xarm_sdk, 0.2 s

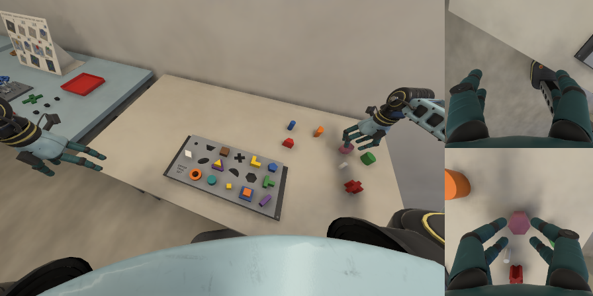R 410 -597 55, 0 0 -100, -36 -93 0, 36, tips 19 -26 131, 19 26 131, -19 26 131, -19 -27 131. L 377 398 165, 0 0 -100, 0 -100 0, 112, tips 19 66 131, 19 -66 131, -19 -66 131, -19 66 131. Base. Camera 122 -9 561, 55 -7 -83, -13 -99 0
right.set_servo_cartesian([410.3, -596.7, 55.2, -179.9, -0.1, -21.0])
right.set_gripper_position(276)
right.move_thumb(18.8, -26.3, 130.9)
right.move_index(18.6, 26.2, 130.7)
right.move_middle(-18.6, 26.4, 130.9)
right.move_ring(-18.6, -26.6, 131.0)
left.set_servo_cartesian([377.5, 397.7, 164.8, -179.9, 0.1, 0.0])
left.set_gripper_position(850)
left.move_thumb(18.6, 66.1, 131.0)
left.move_index(18.6, -66.1, 131.0)
left.move_middle(-18.6, -66.1, 131.0)
left.move_ring(-18.6, 66.1, 131.0)
base.move(0.0, 0.0, 0.0)

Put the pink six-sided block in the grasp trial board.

right.set_servo_cartesian([410.3, -597.0, 45.4, -179.9, -0.1, -21.0])
right.set_gripper_position(274)
right.move_thumb(18.9, -26.3, 130.8)
right.move_index(18.6, 26.3, 130.6)
right.move_middle(-18.6, 26.9, 130.8)
right.move_ring(-18.6, -26.4, 131.2)
left.set_servo_cartesian([377.6, 397.8, 164.7, -179.9, 0.2, 0.0])
base.move(0.0, 0.1, 0.0)
